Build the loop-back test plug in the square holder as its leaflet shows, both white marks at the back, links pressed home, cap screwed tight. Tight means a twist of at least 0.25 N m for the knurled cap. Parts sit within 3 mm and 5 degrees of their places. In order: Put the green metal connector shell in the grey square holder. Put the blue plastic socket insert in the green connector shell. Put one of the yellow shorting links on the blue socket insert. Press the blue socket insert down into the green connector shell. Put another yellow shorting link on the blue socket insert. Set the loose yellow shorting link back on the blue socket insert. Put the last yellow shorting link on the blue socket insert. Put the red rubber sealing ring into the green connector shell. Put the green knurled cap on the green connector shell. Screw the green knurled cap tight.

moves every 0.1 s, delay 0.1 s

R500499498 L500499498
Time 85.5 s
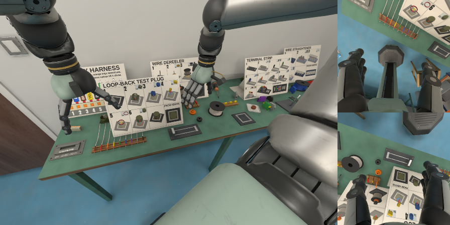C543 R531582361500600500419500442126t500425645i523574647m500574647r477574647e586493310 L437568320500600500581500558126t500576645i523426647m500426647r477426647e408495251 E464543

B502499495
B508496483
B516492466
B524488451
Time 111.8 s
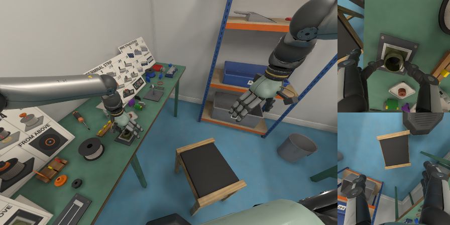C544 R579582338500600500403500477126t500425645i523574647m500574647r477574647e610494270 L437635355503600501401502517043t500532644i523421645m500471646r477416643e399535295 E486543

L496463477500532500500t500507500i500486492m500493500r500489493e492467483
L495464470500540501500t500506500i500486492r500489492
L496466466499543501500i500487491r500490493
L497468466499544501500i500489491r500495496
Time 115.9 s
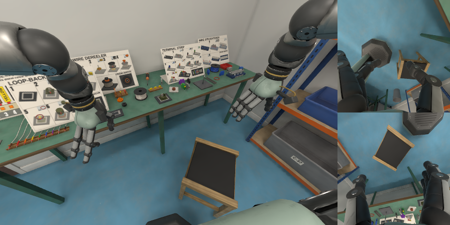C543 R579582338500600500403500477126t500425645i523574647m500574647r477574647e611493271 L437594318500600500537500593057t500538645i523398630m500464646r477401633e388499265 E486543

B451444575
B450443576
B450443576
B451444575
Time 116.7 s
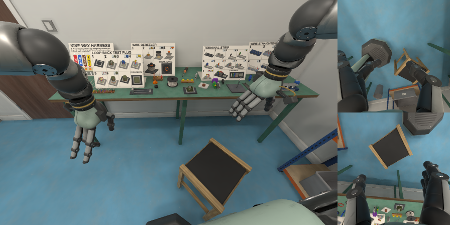C543 R579582338500600500403500477126t500425645i523574647m500574647r477574647e610493271 L437594318500600500537500593057t500538645i523398630m500464646r477401633e388499265 E486543

B453447572
B453448570
B454449569
B456451566
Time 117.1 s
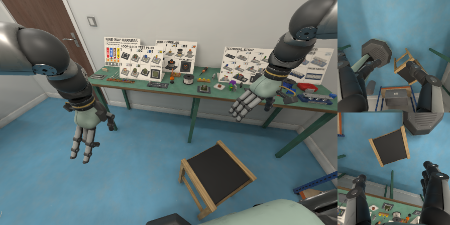C543 R578582338500600500403500477126t500425645i523574647m500574647r477574647e610493271 L436594319500600500537500593057t500538645i523398630m500464646r477401633e388499265 E486543

B458454563
B459455561
B461456559
B462458557
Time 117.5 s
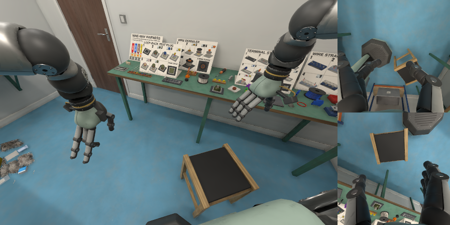C543 R578582338500600500403500477126t500425645i523574647m500574647r477574647e610493271 L436593319500600500537500593057t500538645i523398630m500464646r477401633e388499265 E486543

B464461553
B466464550
B469466546
B471469543
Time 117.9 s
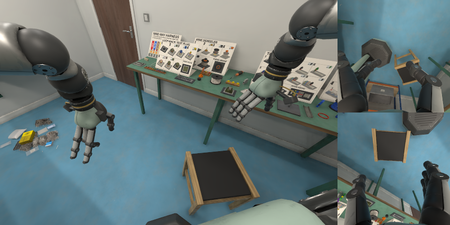C543 R578582338500600500403500477126t500425645i523574647m500574647r477574647e610493271 L436593319500600500537500593057t500538645i523398630m500464646r477401633e387499265 E486543

B473472540
B475473537
B478476533
B481480528
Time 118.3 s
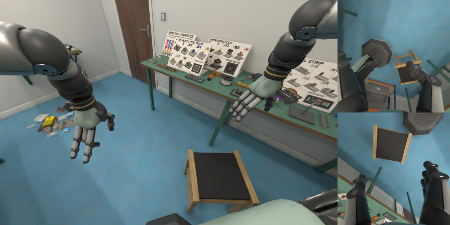C543 R578582338500600500403500477126t500425645i523574647m500574647r477574647e610493271 L436594318500600500537500593057t500538645i523398630m500464646r477401633e388499265 E486543

B483483525
B485485520
B488488516
B492492512
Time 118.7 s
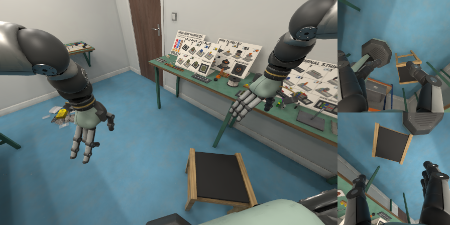C543 R578582338500600500403500477126t500425645i523574647m500574647r477574647e610493271 L436594318500600500537500593057t500538645i523398630m500464646r477401633e387499265 E486543

B495495508
hold
hold
hold
